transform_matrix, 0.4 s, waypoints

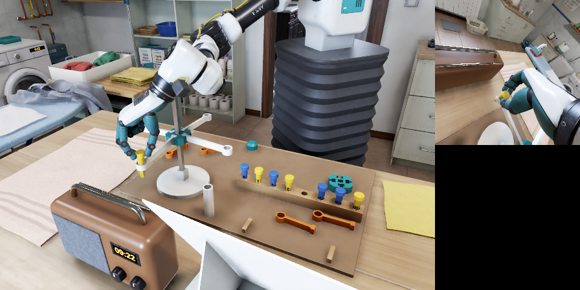R 343 -747 191, 2 -7 -100, -9 -99 7, 15, tips 15 31 124, 23 61 125, 6 60 125, -10 43 56, -22 42 51. Base. Camera 996 -769 553, -83 26 -49, 32 95 -4
matrix: 0.995 -0.095 0.020 0.343 -0.093 -0.993 -0.073 -0.747 0.027 0.071 -0.997 0.191; gripper: 0.015; thumb: 0.015 0.031 0.124; index: 0.023 0.061 0.125; middle: 0.006 0.060 0.125; ring: -0.010 0.043 0.056; little: -0.022 0.042 0.051
base: 0.000 0.000 0.000

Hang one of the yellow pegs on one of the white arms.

matrix: 0.996 -0.092 -0.020 0.344 -0.093 -0.995 -0.030 -0.747 -0.017 0.032 -0.999 0.183; gripper: 0.000; thumb: 0.015 0.043 0.121; index: 0.022 0.057 0.124; middle: 0.006 0.054 0.123; ring: -0.010 0.043 0.055; little: -0.021 0.041 0.052
